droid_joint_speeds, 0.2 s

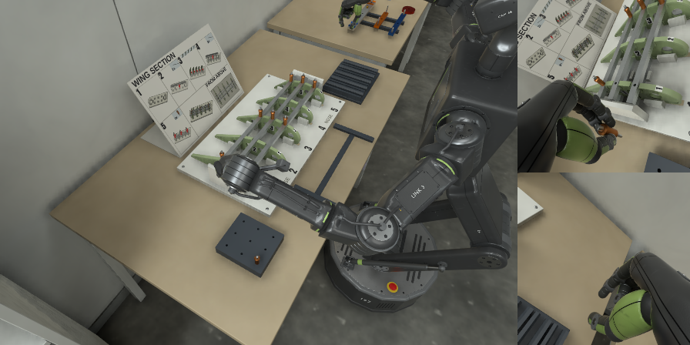R joints 102 84 -88 102 82 -68 20, 475 -445 183, 0 1 -100, 100 -1 0, 11, tips 15 28 125, 15 65 126, 7 43 74, -10 40 66, -22 39 60. L joints 70 68 -53 71 106 -77 -51, 523 441 145, 6 -2 -100, -65 76 -6, 5, tips 15 -37 124, 24 -57 125, 6 -55 125, -10 -43 56, -22 -42 50. Torso joints 380. Base. Camera 239 909 884, 26 -56 -78, -90 -43 0

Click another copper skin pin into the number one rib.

[0.00, 0.00, 0.00, 0.00, 0.00, -0.01, 0.00, 0.89, 0.000, 0.000, 0.000, 0.000, 0.000, 0.000, 0.000, 0.000, 0.000, 0.000, 0.000, 0.000, 0.000, 0.000, 0.000, 0.25, -0.38, -0.26, 0.10, -0.23, 0.20, 0.45, 1.00, 0.000, 0.000, 0.000, 0.000, 0.000, 0.000, 0.000, 0.000, 0.000, 0.000, 0.000, 0.000, 0.000, 0.000, 0.000, -0.002, 0.000, 0.000, 0.00]
